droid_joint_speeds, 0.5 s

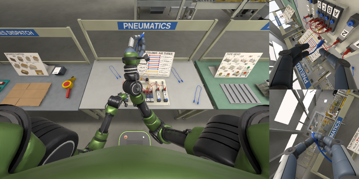R joints -44 9 134 -90 -25 -160, 524 -22 684, 92 -31 22, 3 -51 -86, 2, tips 0 -8 144, 12 9 146, -12 13 147. L joints -20 -18 123 -5 -69 -47, 478 28 228, 63 -67 -40, 15 61 -78, 26, tips 0 22 145, 12 -21 147, -12 -21 146. Torso joints 798. Base. Head 0 60. Camera 99 1 937, 50 0 -87, 0 -100 0

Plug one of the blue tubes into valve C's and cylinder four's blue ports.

[0.00, 0.00, 0.00, 0.00, 0.00, 0.00, 1.00, 0.000, 0.000, 0.000, 0.000, 0.000, 0.000, 0.000, 0.000, 0.000, -0.35, 0.08, 0.02, -0.88, -0.01, -0.50, 0.80, 0.000, 0.000, 0.000, 0.000, 0.000, 0.000, 0.000, 0.000, 0.000, 0.000, 0.000, 0.000, 0.000, 0.00, 0.00]
